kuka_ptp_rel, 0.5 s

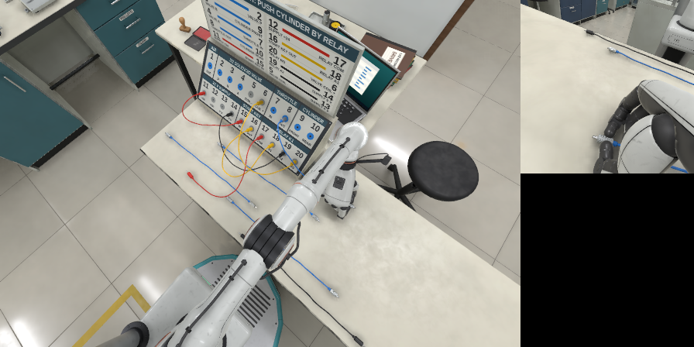R joints -1 71 35 -71 131 133, 721 -122 -2, 14 -38 -92, -98 -16 -8, 0, tips 25 52 154, 26 80 156, 9 63 91, -14 58 82, -31 59 74. Torso joints 474. Base. Camera 376 -28 892, 24 26 -93, 64 -76 -5

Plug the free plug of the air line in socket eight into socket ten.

PTP_REL {A1 0.00, A2 -0.82, A3 0.60, A4 -0.25, A5 0.34, A6 -0.31}
SET_thumb({thumb_x 0.4, thumb_y 7.8, thumb_z -3.4})
SET_index({index_x 1.3, index_y -7.3, index_z -3.2})
SET_ring({ring_x -0.1, ring_y 1.2, ring_z -0.9})
